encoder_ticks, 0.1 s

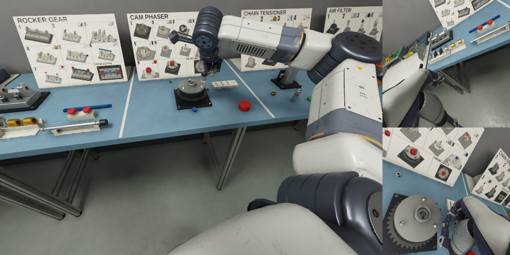R joints 116 60 -102 106 68 -96 86, 557 -362 96, -1 0 -100, 70 -71 0, 3, tips 18 33 106, 19 58 108, 7 44 65, -10 41 59, -21 40 53. L joints 89 92 -50 123 92 -91 32, 400 401 164, 0 0 -100, -100 0 0, 96, tips 15 12 123, 21 -106 124, 4 -106 125, -13 -107 122, -28 -104 102. Torso joints 491. Base. Head -31 46. Camera 120 -40 384, 60 -35 -72, -51 -86 0
3367,2736,889,3259,2824,953,3032,3,18,33,106,19,58,108,7,44,65,-10,41,59,-21,40,53,3065,3096,1474,3450,3097,1012,2408,96,15,12,123,21,-106,124,4,-106,125,-13,-107,122,-28,-104,102,491,0,0,2048,1701,2570

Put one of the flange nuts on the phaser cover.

3345,2718,882,3253,2807,952,3076,0,18,36,104,19,55,106,7,45,65,-10,42,57,-21,40,53,3066,3097,1474,3450,3097,1013,2408,96,15,12,123,21,-106,124,4,-106,125,-13,-107,122,-28,-104,102,491,0,0,2048,1701,2570
